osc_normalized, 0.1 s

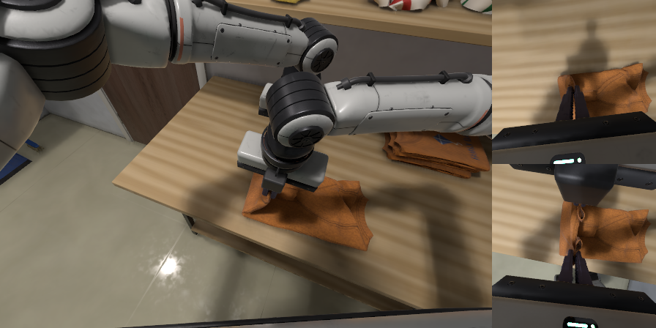R 380 -69 903, 22 0 -98, -38 -92 -8, 6. L 503 -115 902, 14 0 -99, -39 -92 -5, 6. Base. Head -3 52. Camera 146 -4 1295, 62 -3 -78, -5 -100 0

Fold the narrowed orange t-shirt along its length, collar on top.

[-0.006, -0.017, 0.003, 0.000, 0.000, 0.000, 0.88, -0.009, -0.015, 0.003, -0.001, -0.006, 0.002, 0.89, 0.000, 0.000, 0.000, 0.000, 0.000]
